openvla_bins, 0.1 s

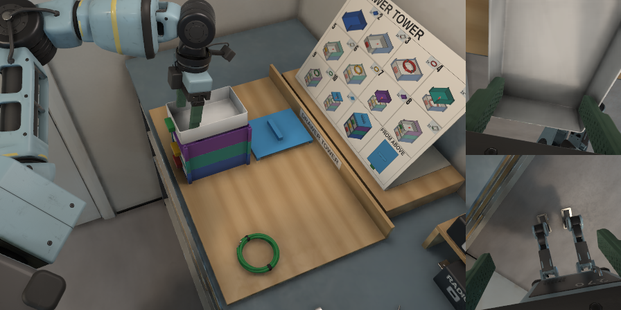R -100 266 372, 0 63 78, -25 76 -61, 110. L -99 -89 873, -16 73 66, 38 67 -64, 81. Camera 1644, 0 -63 -78

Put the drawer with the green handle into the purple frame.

128 128 128 128 128 128 255 128 129 129 131 127 129 255
